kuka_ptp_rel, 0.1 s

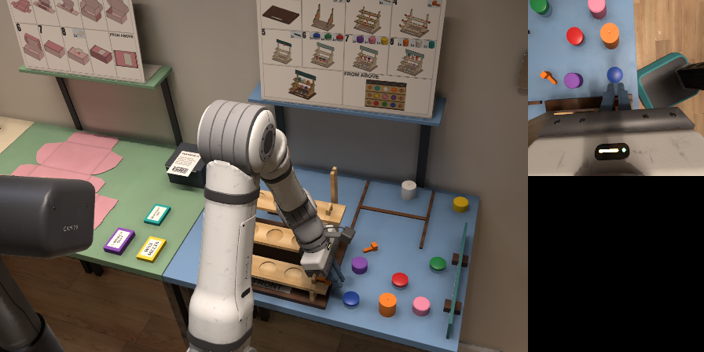R joints 25 22 134 -45 32 129, 363 -235 77, -15 -34 -93, -92 40 0, 6. Torso joints 480. Base. Camera -417 -141 1090, 75 4 -66, -4 -99 -11

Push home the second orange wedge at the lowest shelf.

GRIP(7.0)
